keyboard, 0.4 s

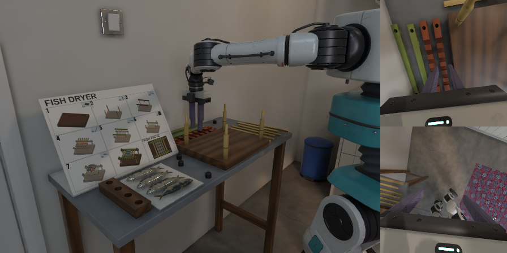R 746 149 1059, 0 100 0, 82 0 -57, 128. L 28 349 1076, 1 100 0, 72 -1 -69, 32. Base. Camera 412, 0 31 95, 100 0 0

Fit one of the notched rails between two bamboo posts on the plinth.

L> d3 f18 w5 k1
